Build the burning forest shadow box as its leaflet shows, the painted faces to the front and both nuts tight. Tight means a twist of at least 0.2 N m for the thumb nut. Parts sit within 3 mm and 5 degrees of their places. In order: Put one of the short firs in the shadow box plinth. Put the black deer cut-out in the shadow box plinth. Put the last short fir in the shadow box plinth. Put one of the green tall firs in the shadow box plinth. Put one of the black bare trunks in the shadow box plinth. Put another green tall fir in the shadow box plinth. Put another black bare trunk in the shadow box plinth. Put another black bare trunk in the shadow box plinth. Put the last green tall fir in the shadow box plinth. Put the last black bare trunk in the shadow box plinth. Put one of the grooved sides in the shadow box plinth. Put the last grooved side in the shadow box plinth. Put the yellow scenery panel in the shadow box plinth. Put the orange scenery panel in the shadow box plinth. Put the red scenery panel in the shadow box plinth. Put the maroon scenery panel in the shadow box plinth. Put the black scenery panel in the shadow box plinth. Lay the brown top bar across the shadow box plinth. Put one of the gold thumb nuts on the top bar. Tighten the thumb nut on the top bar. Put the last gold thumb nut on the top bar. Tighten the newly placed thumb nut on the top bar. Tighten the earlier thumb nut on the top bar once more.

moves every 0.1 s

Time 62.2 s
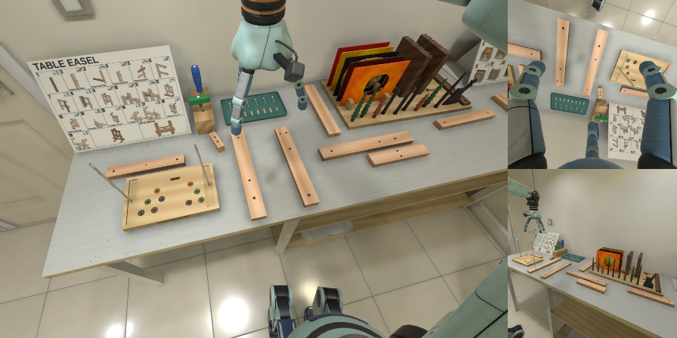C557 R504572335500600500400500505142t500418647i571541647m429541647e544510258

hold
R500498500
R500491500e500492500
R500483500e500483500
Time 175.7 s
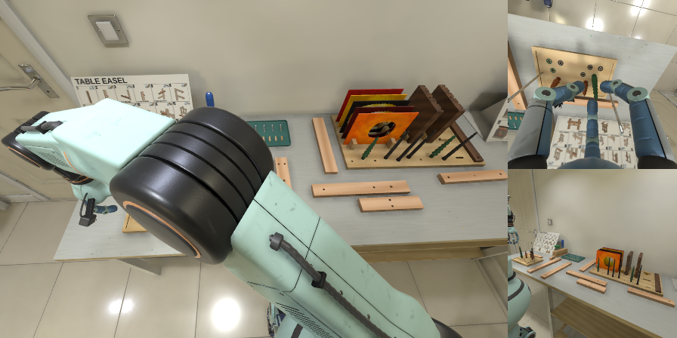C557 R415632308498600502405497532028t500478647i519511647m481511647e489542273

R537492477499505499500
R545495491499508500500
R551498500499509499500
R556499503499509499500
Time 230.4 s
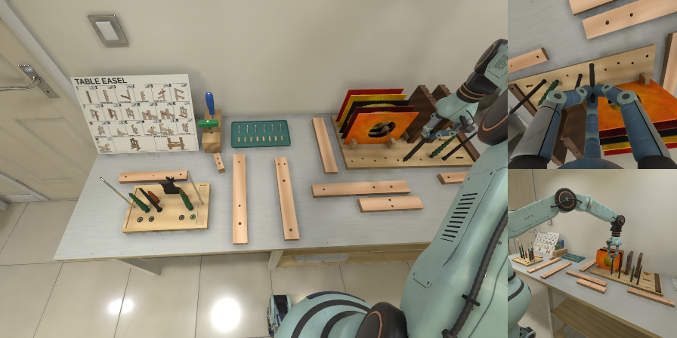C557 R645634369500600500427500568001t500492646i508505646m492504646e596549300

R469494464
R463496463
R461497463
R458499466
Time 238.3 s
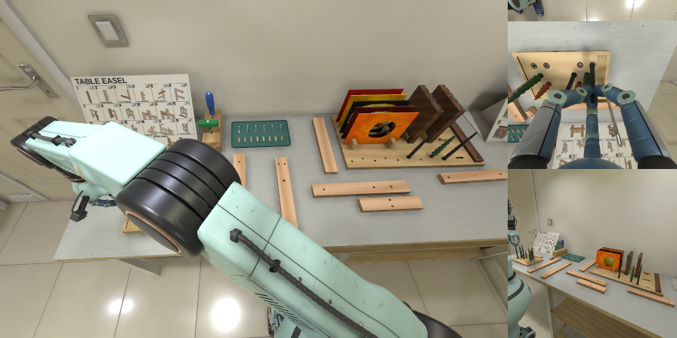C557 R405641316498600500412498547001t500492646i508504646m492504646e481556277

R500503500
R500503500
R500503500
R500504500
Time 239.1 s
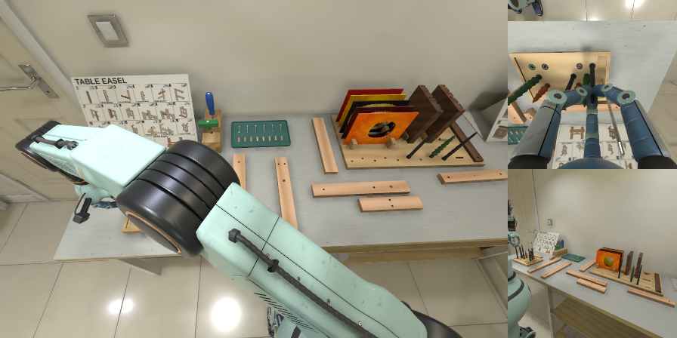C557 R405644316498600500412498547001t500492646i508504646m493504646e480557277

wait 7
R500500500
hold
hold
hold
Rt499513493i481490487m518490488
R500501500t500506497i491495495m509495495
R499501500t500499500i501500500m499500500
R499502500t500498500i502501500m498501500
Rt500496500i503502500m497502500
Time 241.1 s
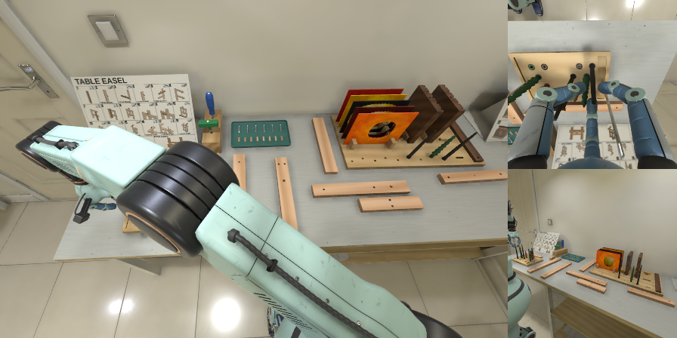C557 R405644316498600500412498547022t500480646i516510646m483509646e480558277

hold
hold
hold
R499494501
R498487501
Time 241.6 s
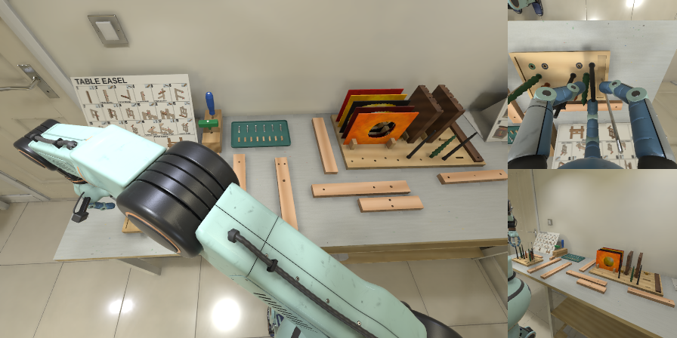C557 R404643316498600500412498547025t500479646i518510646m482511646e480557277

R498479500
R501473498
R508473488
R517478478
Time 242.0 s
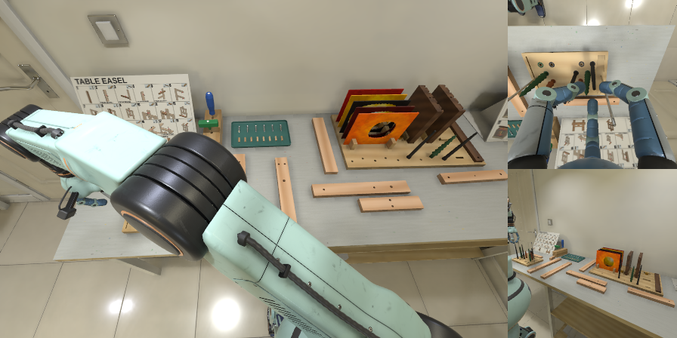C557 R406632312498600500412498547025t500479646i518510646m482511646e483552275

R526484471
R533492471
R542496480
R551498491500499499500
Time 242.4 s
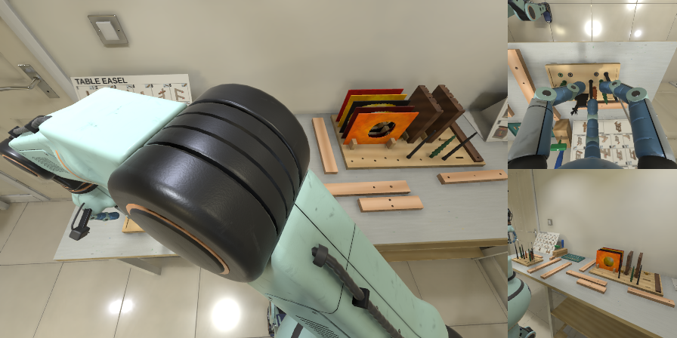C557 R419628303497600501412497547025t500479646i518510646m482511646e495533269

R556499499
R557500502499499498500
R558501504
R556501506
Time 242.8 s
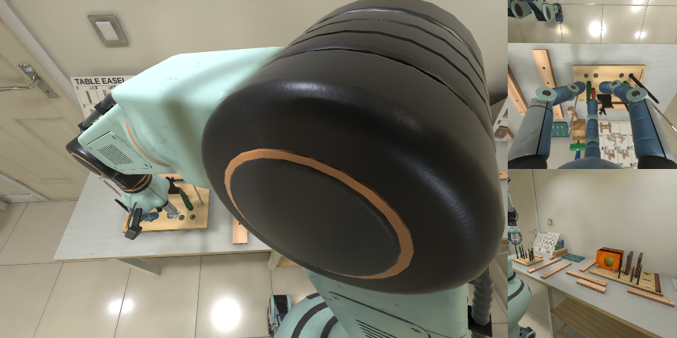C557 R444628303498600500411498546025t500479646i518510646m482511646e511521267

R555501506500499499500
R554500506
R555499506
R554498505500499498500
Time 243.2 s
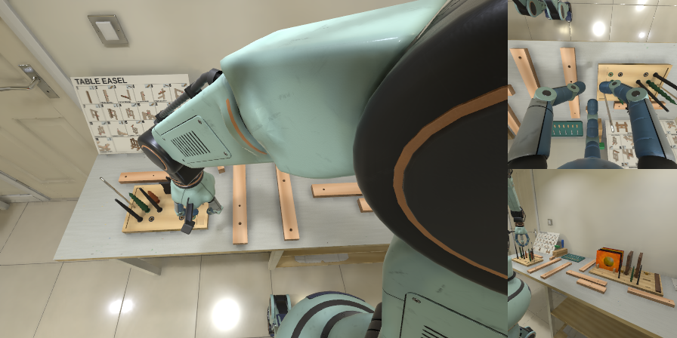C557 R471628305498600500411498545025t500479646i518510646m482511646e526514264

R553499504
R552499505
R551499509
R552500513
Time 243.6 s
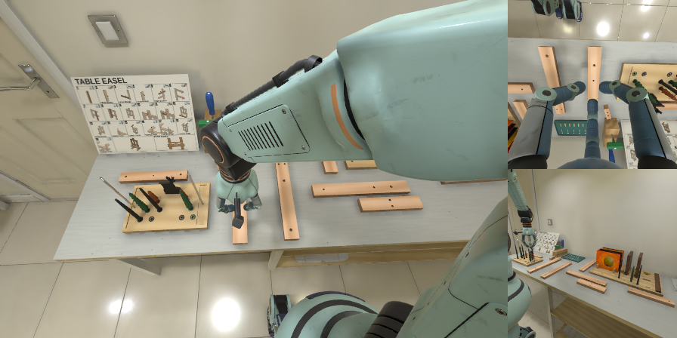C557 R491628307499600500410499544025t500479646i518510646m482511646e538509259

R552500516500499499500
R550498517
R550499519
R551501522
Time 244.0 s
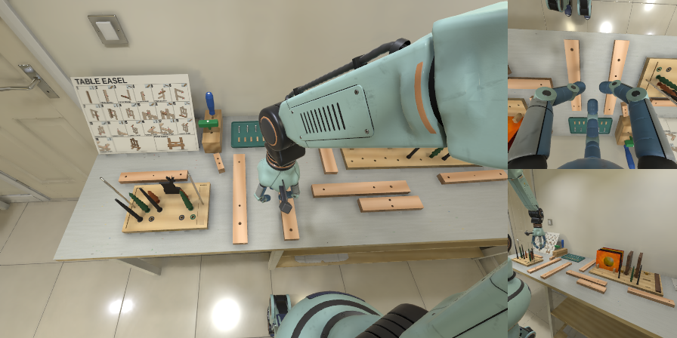C557 R514628314499600500410499543025t500479646i518510646m482511646e546507257

R551501524
R551500526500499498500
R550500523
R551501521
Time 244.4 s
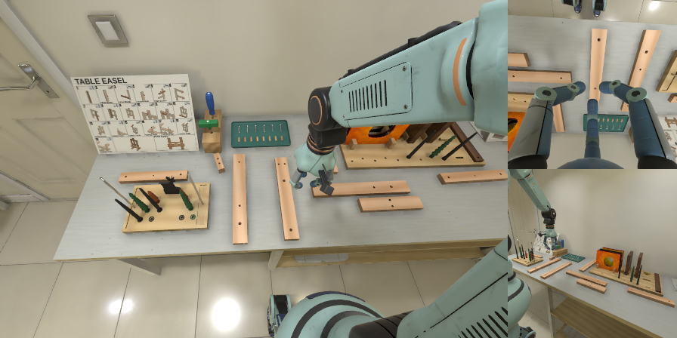C557 R538628324500600500409500543025t500479646i518510646m482511646e550508259

R551502521
R552502522501499499500m500499500
R551502523t500504499i495497498m505497498
R550501523t500500501i500499500m500499500
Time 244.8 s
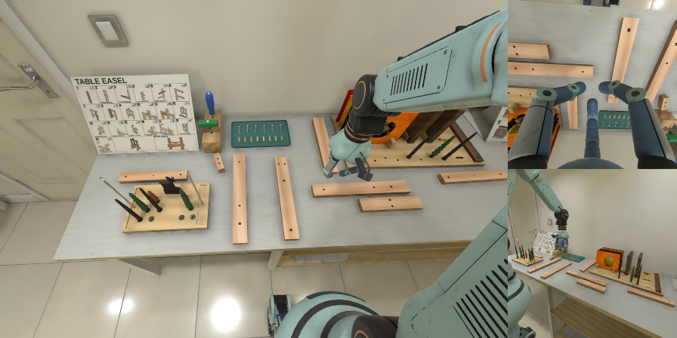C557 R558629332499600500409499542024t500480646i517510646m483510646e554510265

R551502523t500503499i496498498m504498498
R552502524500499499500t500498500i502501501m498501501
R551502525t500499500
R550502525
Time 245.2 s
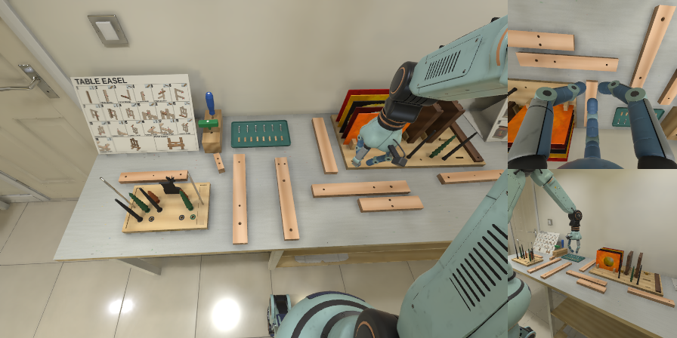C557 R583630343499600500409500541023t500480646i517510646m483510646e562514274

R550501524
R550501524
R553501523500499499500
R554500521
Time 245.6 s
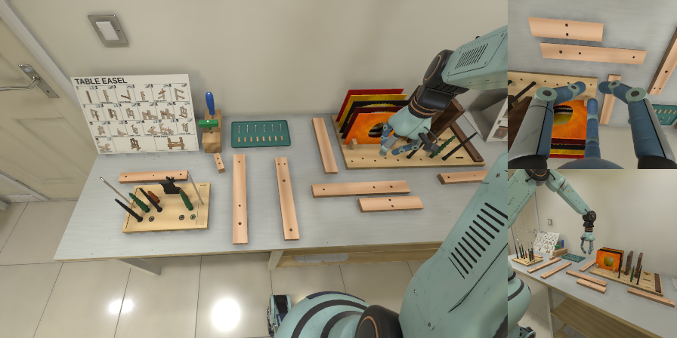C557 R602630351500600500408500540024t500480646i517510646m483510646e572522284

R554500520
R552501519i499500500m501500500
R550502520501499499500i500500501m500500501
R549503522
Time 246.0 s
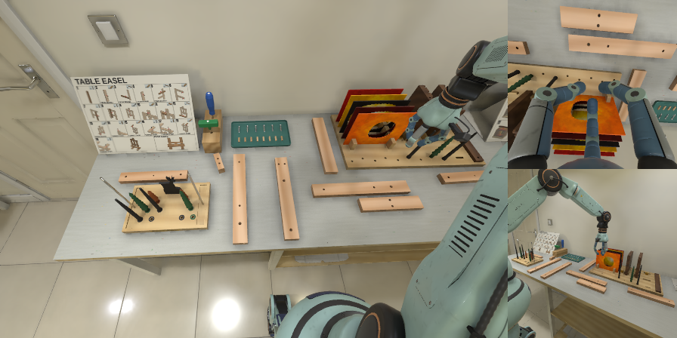C557 R628630360500600500408500539024t500480646i517510647m483510647e584532292

R542505527
R535506532
R525506532i500500499m500500499
R517506529
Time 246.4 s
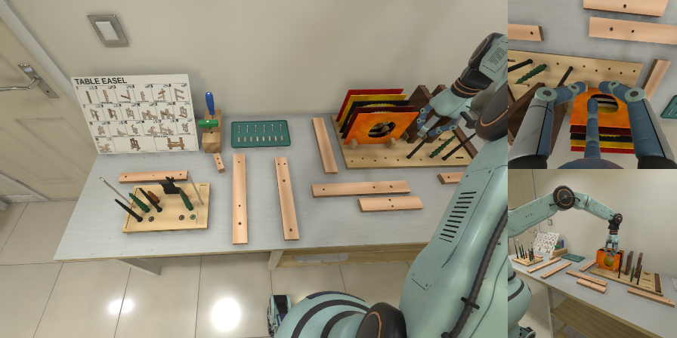C557 R641632373500600500408500539024t500480646i517510647m483510647e594549301

R511506522
R508505516
R504502508
R501501503
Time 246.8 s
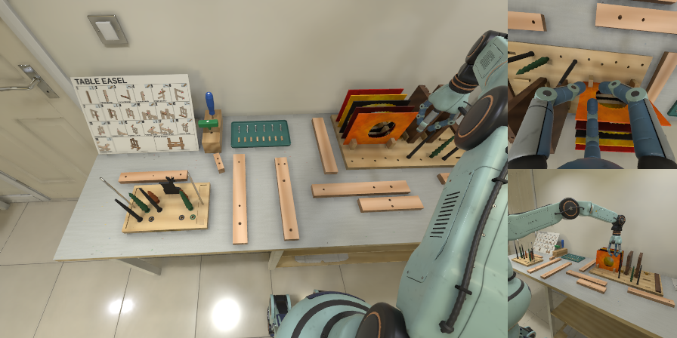C557 R644634378500600500408500539024t500480646i517510646m483510646e597560306

hold
hold
hold
B501495500
B502487500
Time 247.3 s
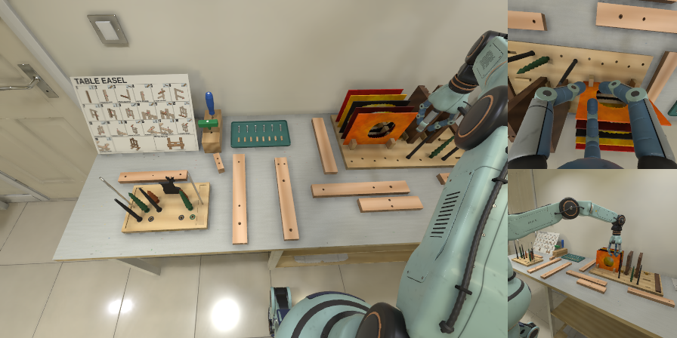C557 R645634379501600500408500539024t500480646i517510646m483510646e598560306

B504479500
B505474500
B505473500
B504476500
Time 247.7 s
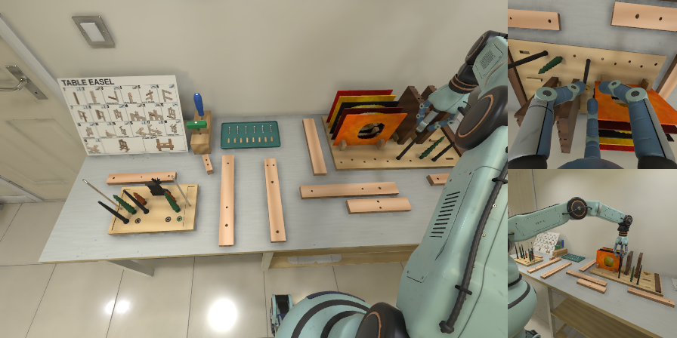C557 R644634379500600500408500539024t500480646i517510646m483510646e595560306

B503483500
hold
hold
hold
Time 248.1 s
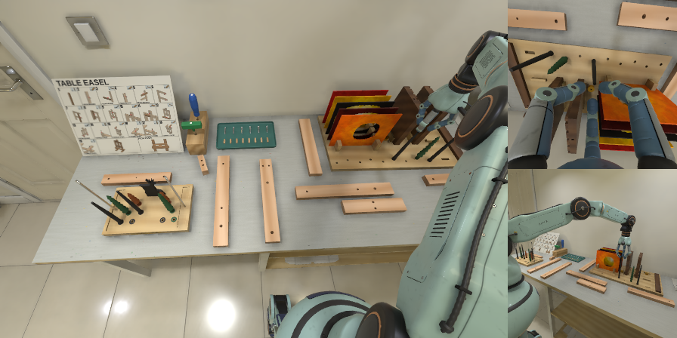C557 R644634379500600500408500539024t500480646i517510646m483510646e598560306

hold
hold
hold
hold
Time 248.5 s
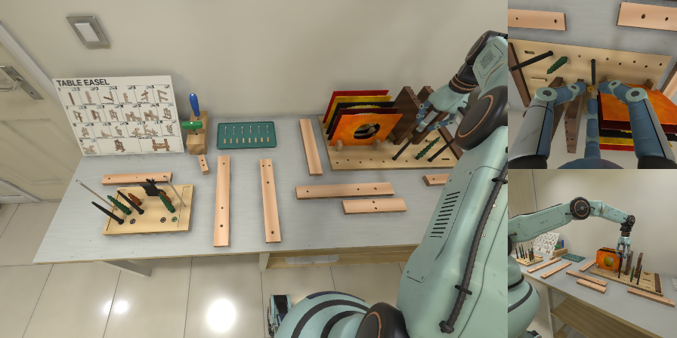C557 R644634379500600500408500539024t500480646i517510646m483510646e597560306

hold
hold
hold
hold
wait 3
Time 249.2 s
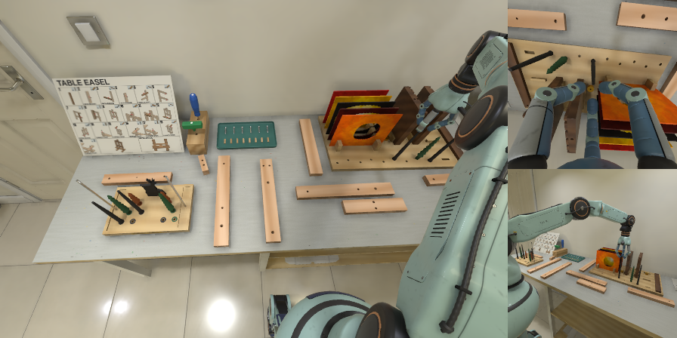C557 R644634379500600500408500539024t500480646i517510646m483510646e597560306

R500502499
R499504499
R499507499
R500509499
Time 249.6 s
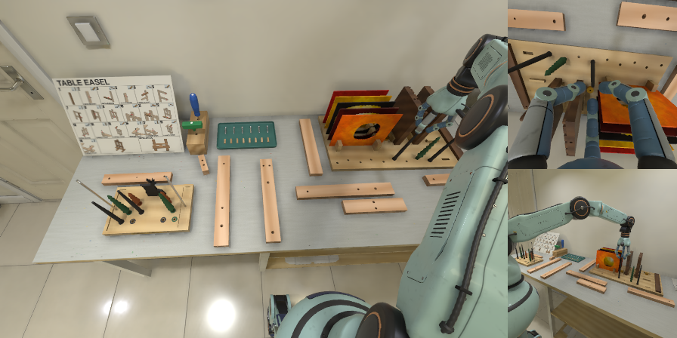C557 R644636378500600500408500539024t500480646i517510646m483510646e597560306

R500512500
R500513500
R499513500
R499511499
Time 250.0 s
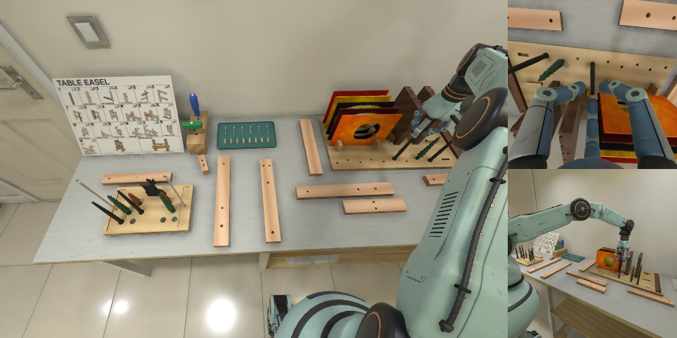C557 R644641378500600500408500539024t500480646i517510646m483510646e597561307

R499509500
R500506500
R500504500
hold
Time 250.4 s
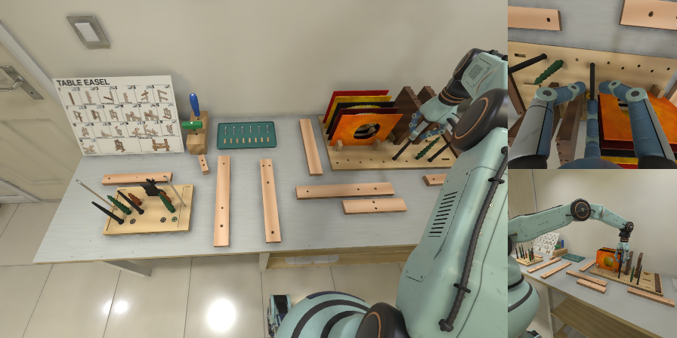C557 R644644378500600500408500539024t500480646i517510646m483510646e597562307

R500500500
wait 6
Rt500502500i499499500m501499500
Rt500504499i496497498m504497498
R500500499t500502500i499499500m501499500
Rt500505498i494497497m506497497
